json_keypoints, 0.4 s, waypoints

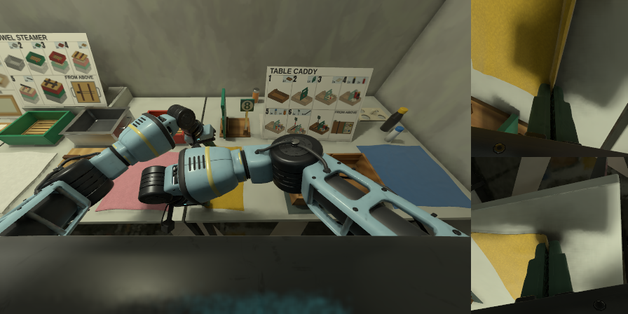R 347 103 24, 17 -38 -91, 6 93 -37, 2. L 598 100 23, 17 -38 -91, 7 93 -37, 2. Base. Head 0 52. Camera 141 0 539, 62 0 -79, 0 -100 0
{"right": {"points": [326.8, 147.6, 133.8, 346.0, 92.2, 28.5, 347.4, 112.9, 20.3]}, "left": {"points": [577.6, 145.6, 132.5, 598.3, 110.6, 19.1, 596.8, 90.3, 27.2]}, "base": [0.0, 0.0, 0.000], "head": [0.000, 0.907]}

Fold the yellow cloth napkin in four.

{"right": {"points": [326.6, 148.4, 132.8, 345.3, 91.2, 28.1, 347.2, 115.5, 18.5]}, "left": {"points": [578.2, 146.7, 132.2, 599.3, 118.2, 16.2, 597.0, 84.9, 29.5]}, "base": [-0.1, 0.0, 0.000]}
